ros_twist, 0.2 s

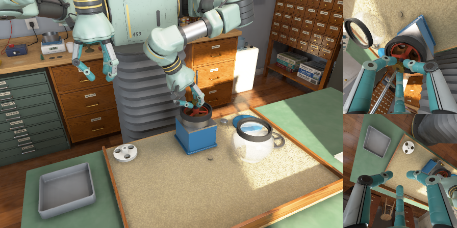R 498 -223 1137, 0 0 -100, -5 100 0, 36, tips 0 -26 147, 22 13 147, -22 13 147. L 456 60 965, 2 47 -88, -4 -88 -47, 23, tips 0 17 144, 19 -5 145, -19 -11 146. Base. Camera 1120 -246 1393, -80 26 -55, 33 94 -3

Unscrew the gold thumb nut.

right_twist: {linear: {x: 0.000, y: 0.000, z: 0.000}, angular: {x: 0.00, y: 0.00, z: 0.00}}
right_gripper: {position: 0.036}
right_thumb: {thumb_x: 0.000, thumb_y: 0.000, thumb_z: 0.000}
right_index: {index_x: 0.000, index_y: 0.000, index_z: 0.000}
right_middle: {middle_x: 0.000, middle_y: 0.000, middle_z: 0.000}
left_twist: {linear: {x: 0.004, y: 0.003, z: 0.000}, angular: {x: 0.01, y: 0.01, z: 0.74}}
left_gripper: {position: 0.007}
left_thumb: {thumb_x: 0.000, thumb_y: 0.000, thumb_z: 0.000}
left_index: {index_x: -0.003, index_y: -0.009, index_z: 0.003}
left_middle: {middle_x: 0.000, middle_y: 0.000, middle_z: 0.000}
cmd_vel: {linear: {x: 0.000, y: 0.000}, angular: {z: 0.00}}
